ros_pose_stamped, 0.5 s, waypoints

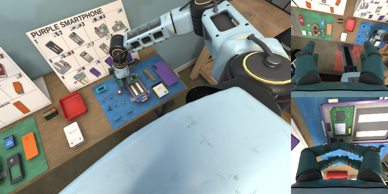R 463 -192 865, 2 12 -99, -98 18 0, 0, tips 19 -6 108, 19 6 108, -19 6 108, -19 -6 109. L 508 172 1317, 0 0 -100, 0 -100 0, 112, tips 19 66 131, 19 -66 131, -19 -66 131, -19 66 131. Base. Head -40 64. Camera 102 -44 1460, 33 -28 -90, -65 -76 0
right_pose: {position: {x: 0.4628, y: -0.1919, z: 0.8650}, orientation: {x: -0.638, y: 0.767, z: 0.040, w: 0.046}}
right_gripper: {position: 0.0000}
right_thumb: {thumb_x: 0.0186, thumb_y: -0.0055, thumb_z: 0.1085}
right_index: {index_x: 0.0186, index_y: 0.0065, index_z: 0.1085}
right_middle: {middle_x: -0.0186, middle_y: 0.0064, middle_z: 0.1083}
right_ring: {ring_x: -0.0186, ring_y: -0.0057, ring_z: 0.1086}
left_pose: {position: {x: 0.5082, y: 0.1722, z: 1.3170}, orientation: {x: -1.000, y: 0.000, z: 0.001, w: 0.001}}
left_gripper: {position: 0.1117}
left_thumb: {thumb_x: 0.0186, thumb_y: 0.0661, thumb_z: 0.1310}
left_index: {index_x: 0.0186, index_y: -0.0661, index_z: 0.1310}
left_middle: {middle_x: -0.0186, middle_y: -0.0661, middle_z: 0.1310}
left_ring: {ring_x: -0.0186, ring_y: 0.0661, ring_z: 0.1310}
base: {forward: 0.0000, left: 0.0000, turn_left: 0.000}
head: {pan: -0.705, tilt: 1.116}

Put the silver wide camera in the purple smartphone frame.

right_pose: {position: {x: 0.4965, y: -0.1850, z: 0.8675}, orientation: {x: -0.376, y: 0.925, z: 0.023, w: 0.050}}
right_gripper: {position: 0.0089}
right_thumb: {thumb_x: 0.0186, thumb_y: -0.0122, thumb_z: 0.1090}
right_index: {index_x: 0.0186, index_y: 0.0120, index_z: 0.1089}
right_middle: {middle_x: -0.0186, middle_y: 0.0120, middle_z: 0.1088}
right_ring: {ring_x: -0.0186, ring_y: -0.0133, ring_z: 0.1095}
left_pose: {position: {x: 0.5083, y: 0.1723, z: 1.3168}, orientation: {x: -1.000, y: 0.000, z: 0.001, w: 0.001}}
base: {forward: 0.0002, left: -0.0001, turn_left: 0.000}
head: {pan: -0.704, tilt: 1.115}
